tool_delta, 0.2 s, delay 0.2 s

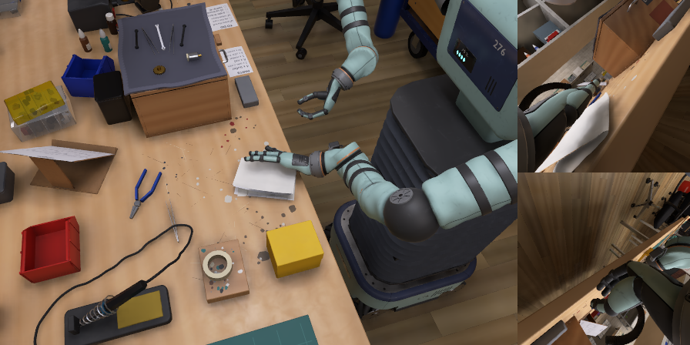R 110 824 783, -95 31 9, 4 37 -93, 15, tips 12 26 105, 18 54 105, 3 53 106. L 29 862 587, -53 85 5, 84 53 -11, 25, tips 46 -87 62, 23 -121 81, 4 -129 85. Camera 1602, -1 83 56, 100 1 0

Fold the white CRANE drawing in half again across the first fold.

R500500500t500499500i500500500m500499500 L501496510488496503500t500500500i500499499m500500500
